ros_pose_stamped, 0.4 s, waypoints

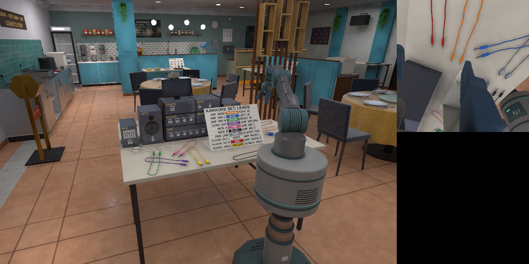R 739 -232 1042, -2 9 -100, -97 -26 0, 90. Base. Camera -973 705 1511, 91 -20 -36, -22 -98 -1
pose: {position: {x: 0.7392, y: -0.2316, z: 1.0419}, orientation: {x: -0.792, y: 0.609, z: 0.036, w: 0.028}}
gripper: {position: 0.0900}
base: {forward: 0.0000, left: 0.0000, turn_left: 0.000}

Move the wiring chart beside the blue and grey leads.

pose: {position: {x: 0.7398, y: -0.2315, z: 1.1388}, orientation: {x: -0.792, y: 0.609, z: 0.036, w: 0.028}}
